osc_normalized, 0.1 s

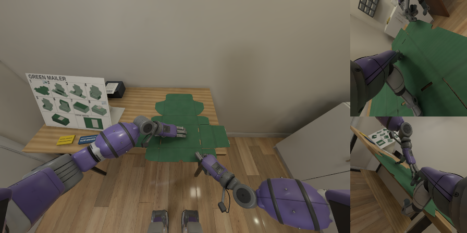R 287 -119 803, 41 28 -87, 71 50 49, 28, tips 16 17 107, 16 77 107, 6 44 74, -10 40 66. L 440 27 799, 34 -1 -94, 0 100 -1, 96, tips 15 36 106, 21 -130 107, 4 -130 108, -13 -131 104. Base. Head 0 52. Camera 112 0 1397, 62 0 -79, 0 -100 0

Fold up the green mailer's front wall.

[0.027, 0.028, -0.018, 0.011, -0.018, -0.002, 0.41, 0.000, 0.000, 0.000, 0.000, 0.000, 0.000, 0.000, 0.000, 0.000, 0.000, 0.000, 0.000, 0.000, 0.000, 0.000, 0.000, 0.000, 0.000, -1.00, 0.000, 0.000, 0.000, 0.000, 0.000, 0.000, 0.000, 0.000, 0.000, 0.000, 0.000, 0.000, 0.000, 0.000, 0.000, 0.000, 0.000]
